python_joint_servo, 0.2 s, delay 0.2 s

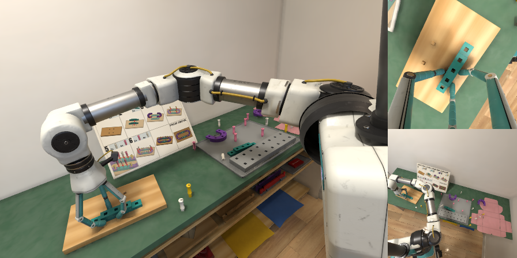R joints 111 4 -100 70 -83 87 99, 601 119 834, 7 -7 -100, -83 55 -10, 38, tips 0 -30 200, 20 12 199, -20 12 199. Torso joints 206. Base. Camera 159 288 1271, 48 -76 -44, -87 -49 -11
arm.servo_j([1.939, 0.062, -1.740, 1.216, -1.445, 1.524, 1.722])
arm.gripper.move(0.038)
arm.move_thumb(0.000, -0.030, 0.200)
arm.move_index(0.020, 0.012, 0.199)
arm.move_middle(-0.020, 0.012, 0.199)
torso.move(0.206)
base.move(0.000, 0.000, 0.000)

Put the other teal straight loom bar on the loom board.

arm.servo_j([1.948, 0.071, -1.734, 1.227, -1.439, 1.532, 1.715])
arm.gripper.move(0.044)
arm.move_thumb(0.000, -0.029, 0.200)
arm.move_index(0.024, 0.014, 0.199)
arm.move_middle(-0.024, 0.014, 0.199)
